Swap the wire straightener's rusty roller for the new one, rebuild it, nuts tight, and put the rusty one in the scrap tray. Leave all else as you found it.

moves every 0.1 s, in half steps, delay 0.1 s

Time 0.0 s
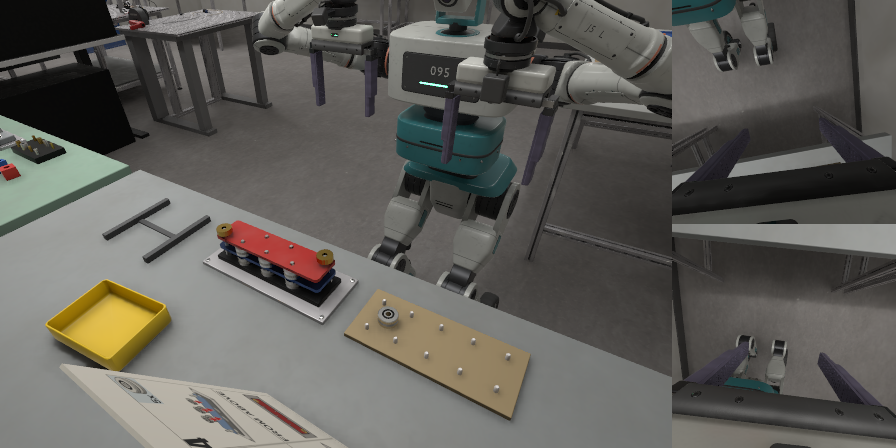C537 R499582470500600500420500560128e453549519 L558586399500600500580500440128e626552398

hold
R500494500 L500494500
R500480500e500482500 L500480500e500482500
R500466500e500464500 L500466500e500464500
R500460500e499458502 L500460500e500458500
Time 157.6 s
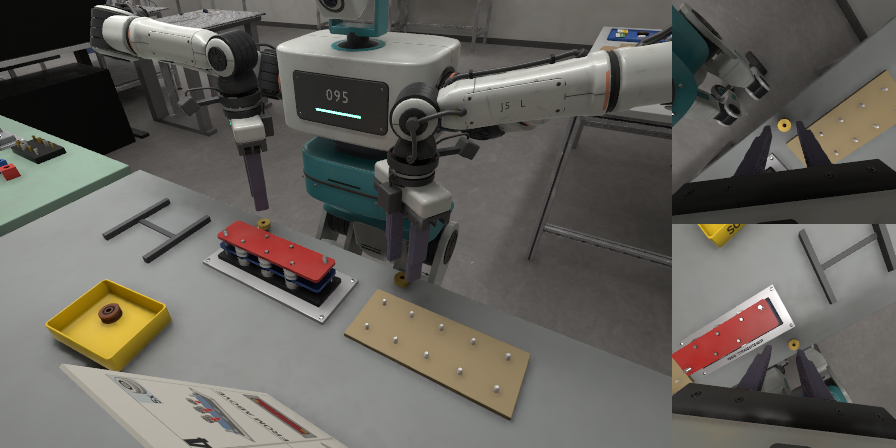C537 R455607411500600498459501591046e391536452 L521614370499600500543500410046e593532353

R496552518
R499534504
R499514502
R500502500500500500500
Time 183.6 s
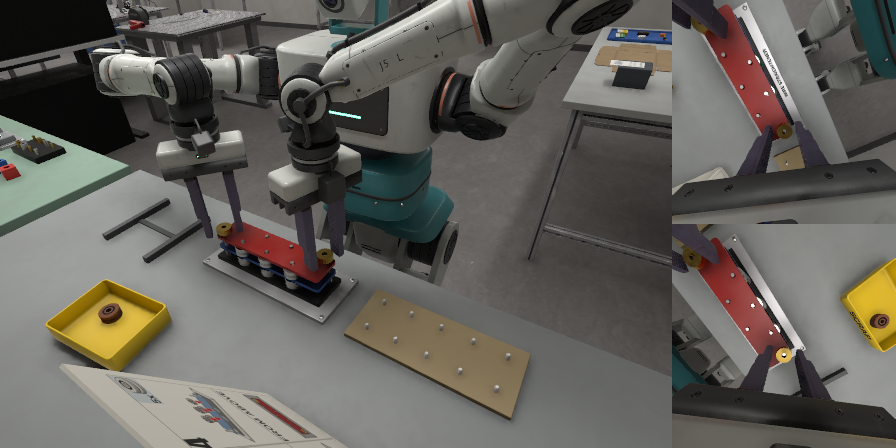C537 R442606389500600500404500472042e391549444 L489606368501600499578500563041e557511358

R500500500500502500460 L500500500500500500460
hold
hold
R500500500500500500473 L498500499499500502475
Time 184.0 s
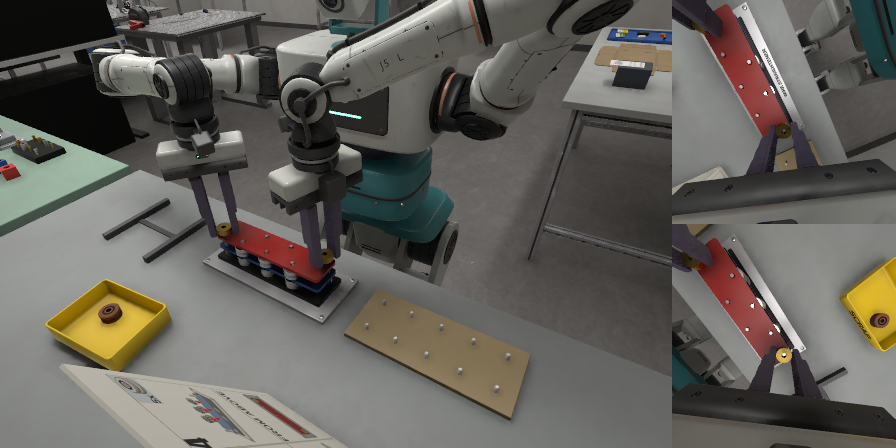C537 R442606389500600500404500473026e391549444 L489606368501600499578500563025e557511358

hold
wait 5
R500500500500544500500e501488503 L498500499499546502500
R500500500500590500500 L498500499499590502500
R500500500500606500500 L498500499501608503500
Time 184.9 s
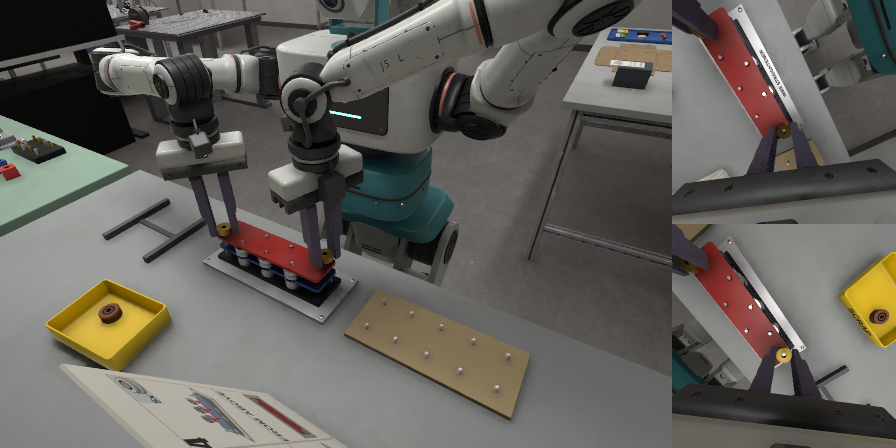C537 R442606389500600500400500496025e391547444 L489606368501600499590500543025e558514355

R500500500500606500500e503482503 L498500499501608503500e509530475
R500500500500608500500 L500500500499606502500
R500500500500608500500 L500500500499606502500
R498500499500608500500 L500500500502608501500e504530482
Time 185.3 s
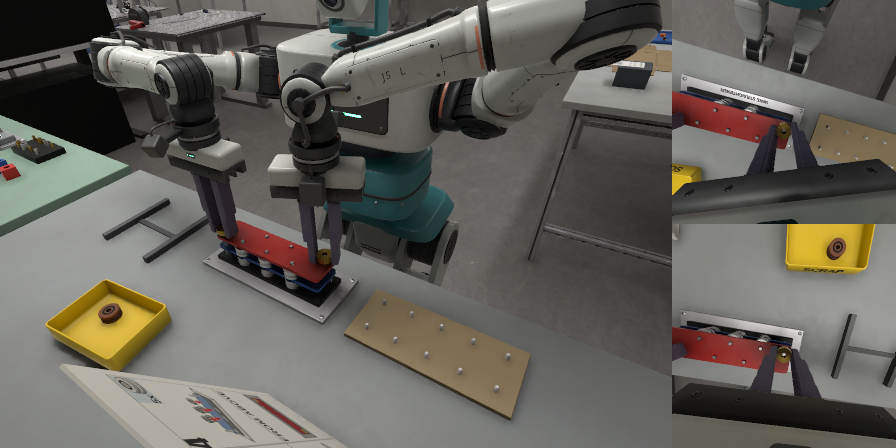C537 R443607389500600500421500562025e392544445 L489606368500600499597500474025e559519351

R498500499500608500500e505480504 L500500500502608501500
R498500499500608500500 L500500500500608500500
R498500499500608500500 L500500500502608501500
R498500499500608500500e504480506 L500500500502606501500e505526487
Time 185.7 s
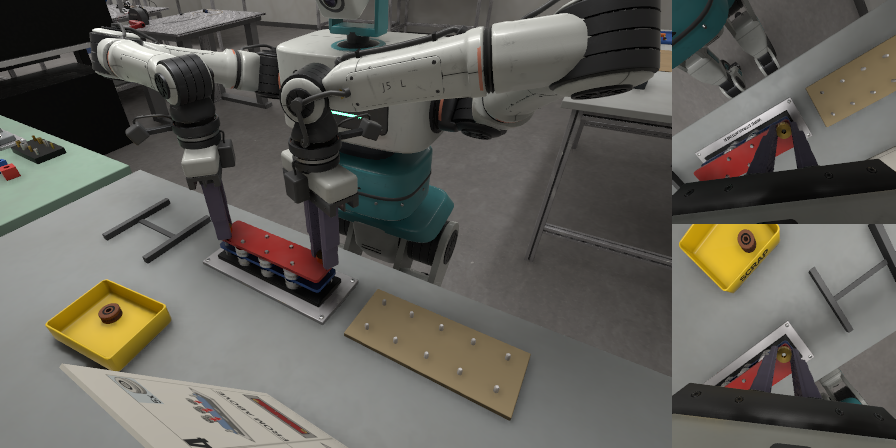C537 R443607389500600500501500600025e393540445 L489607368500600500538500408025e560527347

R498500499500606500500 L500500500502606501500
R500500500500606500500 L501500498502608501500
R500500500500608500500 L501500498502608501500e502522488
R500500500500608500500 L501500498502608501500
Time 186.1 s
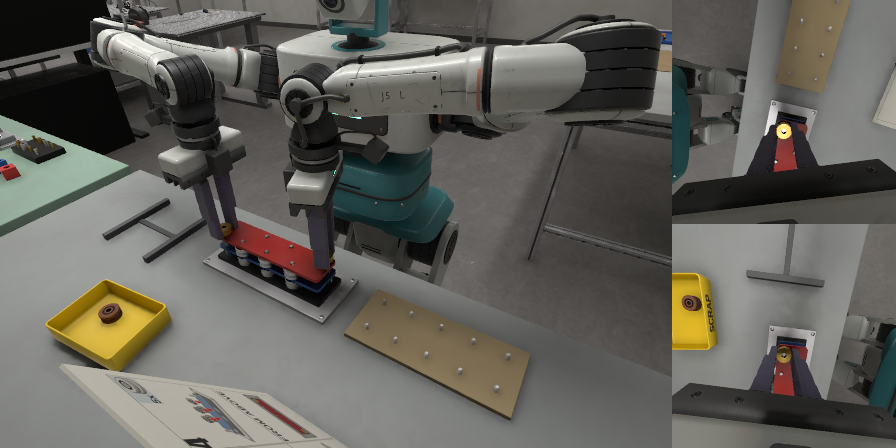C537 R443607389500600500573500569025e394536446 L489607368500600500459500409025e560532344

R499500502500608500500e506478506 L501500498502608501500
R499500502500608500500 L501500498502606501500
R499500502500608500500 L501500498500606500500e500518494
R500500500500606500500e507476509 L501500498499608502500
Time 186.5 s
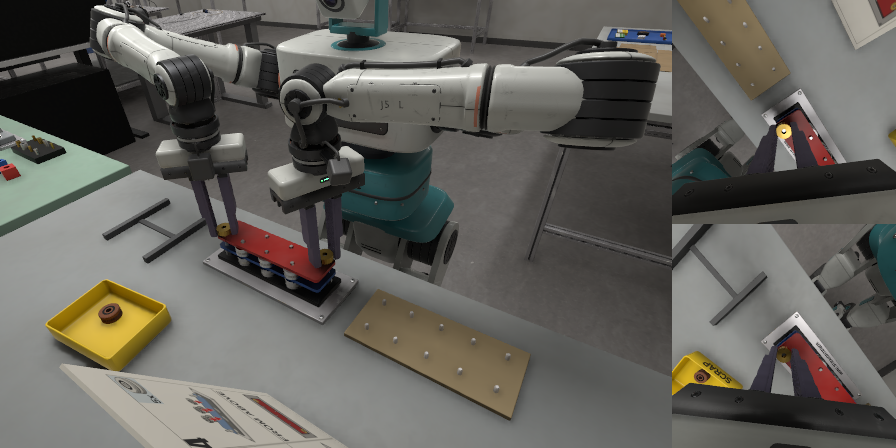C537 R442607389500600500600500494025e395532447 L489607368500600501406500466025e559537342

R500500500500606500500 L501500498499608502500
R500500500500608500500 L501500498499606502500
R500500500500608500500 L501500498499606502500e499516496
R500500500500608500500e514470507 L499500497499608502500
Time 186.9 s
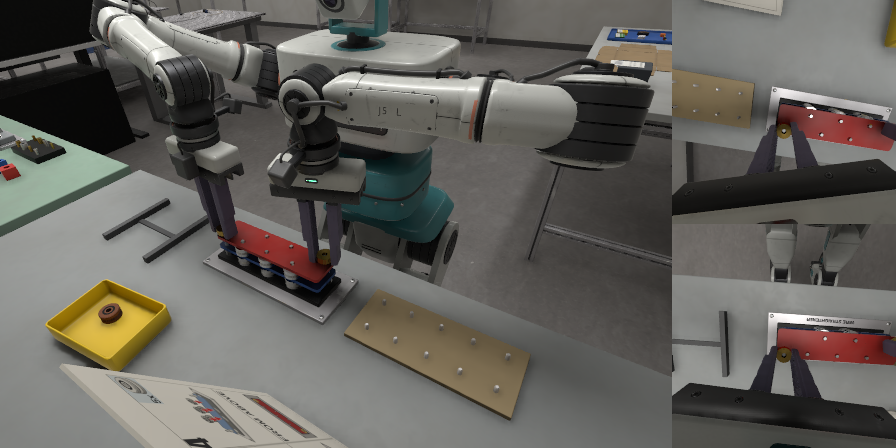C537 R442607389500600500565500424025e398527448 L489607368501600500411501545025e558541341

R500500500500608500500 L499500497502608501500
R500502500500606500500 L499500497502608501500
R500502500500600500517 L499500497501600503517e501516496
R500500500500562500500 L499500497501562503500
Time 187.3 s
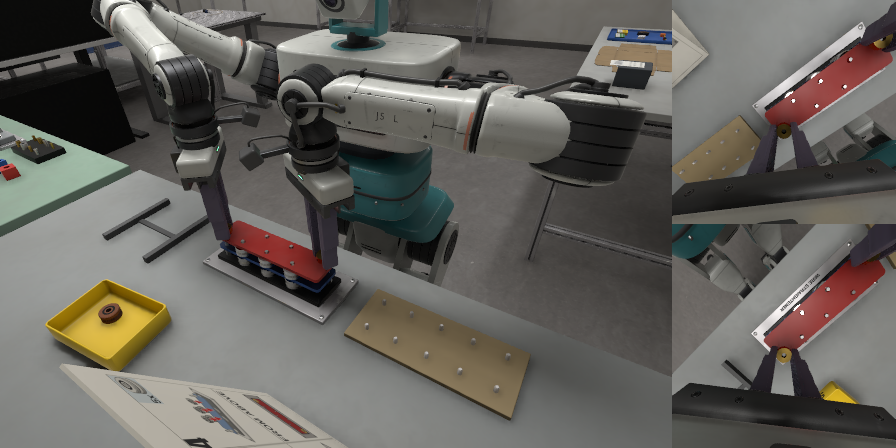C537 R442607389500600500490500400025e401521449 L489607368501600500471500596025e557545340

R500500500500522500500 L499500497500522500500
hold
R500500500500492500500 L501502503500492500500
R500500500500454500500 L501500503502454501500
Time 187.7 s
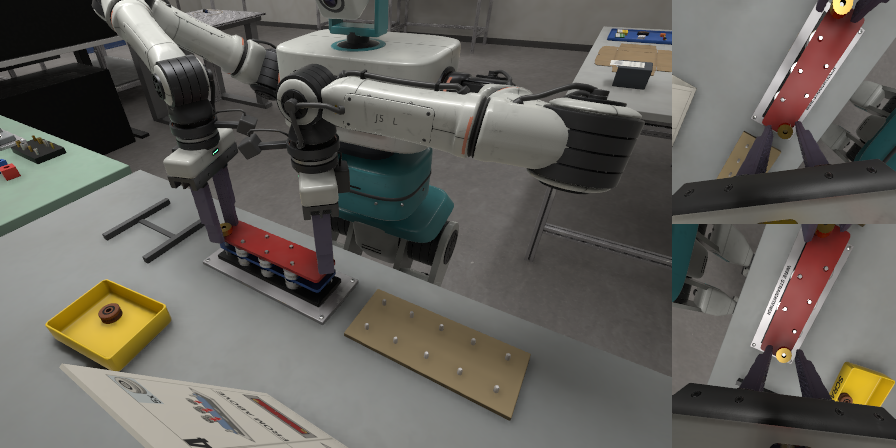C537 R442607389501600500472500404042e401520449 L489607368501600500488501599042e557545340

R500500500500414500500 L500500500500414500500e505484504
R500500500500396500500 L498500499500396500500
R500500500500394500500e487522495 L499500502500394500500
R500500500500392500500 L500500500500392500500
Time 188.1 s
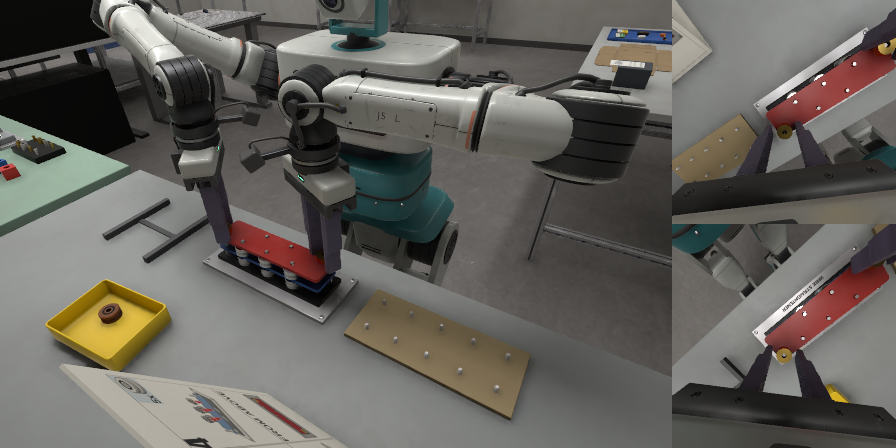C537 R442607389500600501534500406042e398525448 L489607368501600500432500573042e558542341

R500500500500392500500 L500500500500392500500e506478506
R500500500500392500500 L500500500500394500500
R498500499498394499500 L500500500500394500500
R500500500498394499500e490518499 L499500502501392498500e502478507
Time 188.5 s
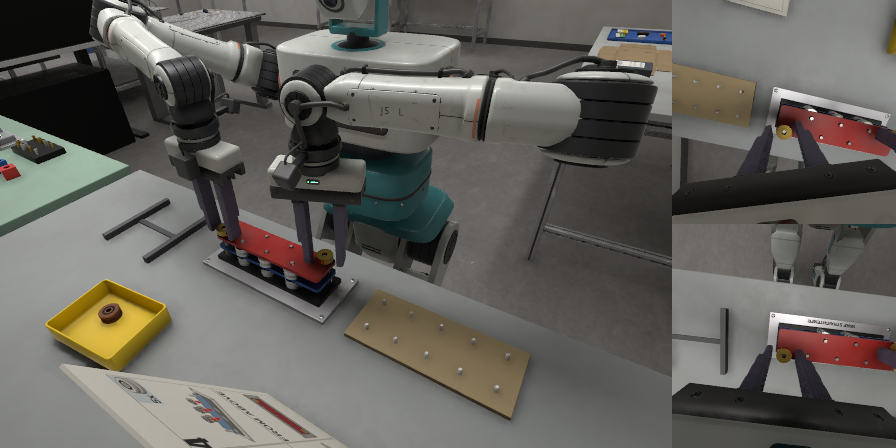C537 R442607389500600501592500460042e396531447 L489607368500600500400500501042e560539342

R500500500500392500500 L500500500501392498500
R500500500500392500500 L500498500498392499500
R501502498500394500500 L500500500500392500500e503478510
R500500500500394500500 L500500500500394500500
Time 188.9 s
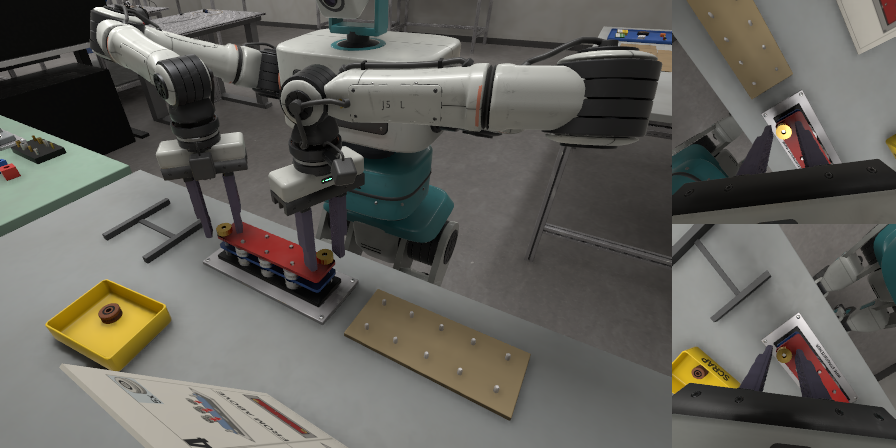C537 R442607389500600500595500530042e394534447 L489607368500600500424500435042e560535343

R500500500500392500500e495516496 L500500500501394498500e500476511
R500500500500392500500 L500500500501392498500
R500500500500392500500 L500500500500392500500e500474513
R500500500500394500500 L500500500500394500500
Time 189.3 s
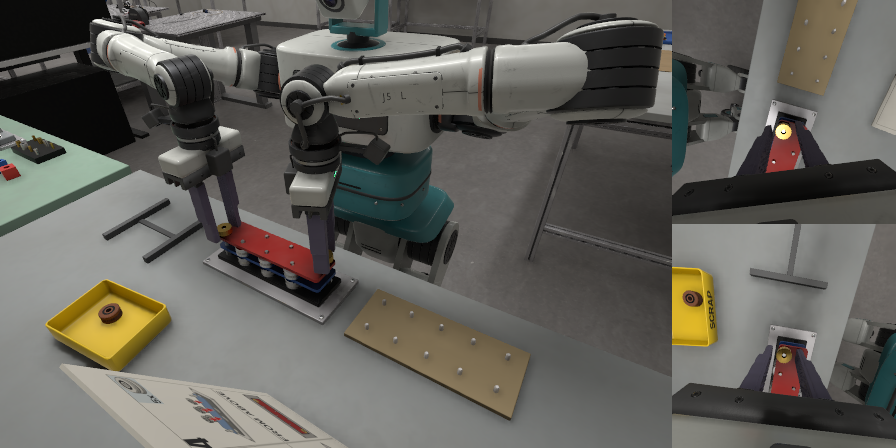C537 R442607389500600500535500594042e393540446 L489607368500600500504500400042e560528346

R500500500500394500500 L500500500500394500500e499474515
R500500500500392500500 L500500500500392500500
R500500500500392500500e499512496 L500498500500392500500e498472516
R500502500500392500500 L500498500500394500500
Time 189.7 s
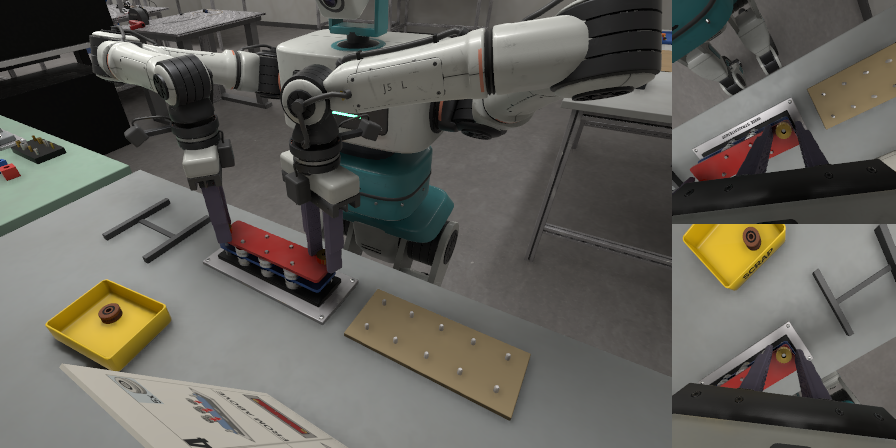C537 R442607389500600500456501590042e392543445 L489607368500600499575500434042e560523349

R500500500499392502500 L500500500500394500500e495470520
R500500500499394502500 L500500500502392501500
R500500500500394500500 L500500500500392500500e494470523
R502500501502392501500 L500500500500392500500
